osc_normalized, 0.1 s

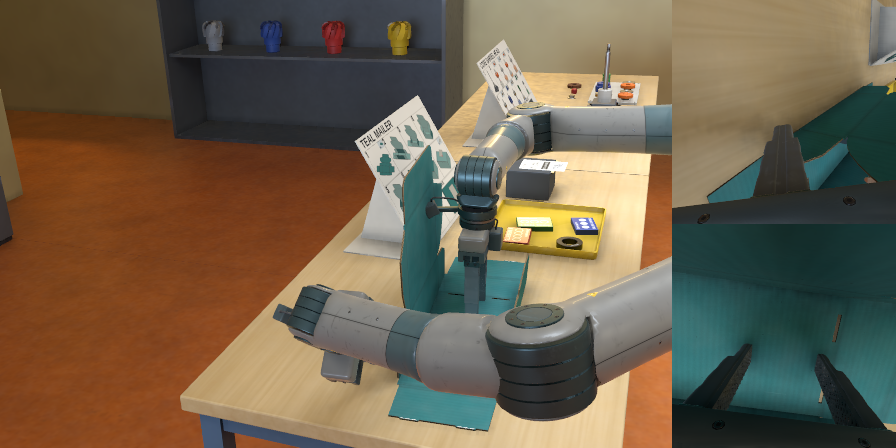R 531 -28 795, 0 0 -100, 4 -100 0, 80. L 639 246 827, -5 -73 -68, 3 -68 73, 0. Base. Camera 282 1271 1511, 35 -86 -38, -93 -35 -5

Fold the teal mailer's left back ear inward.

[0.000, 0.000, 0.000, 0.000, 0.000, 0.000, -0.25, -0.011, -0.018, -0.018, 0.000, 0.000, 0.000, 1.00, 0.000, 0.000, 0.000]
